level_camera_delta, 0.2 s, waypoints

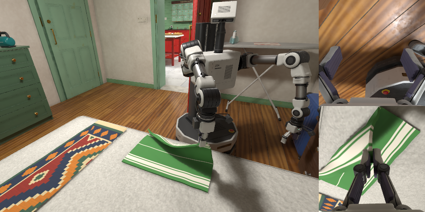R 168 458 555, -1 100 8, 9 8 -99, 3. L 836 715 865, 0 100 0, -94 0 -33, 96. Camera 1122, -1 45 89, 100 3 0

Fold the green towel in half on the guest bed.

R493521477496483502502 L500500500500500500500
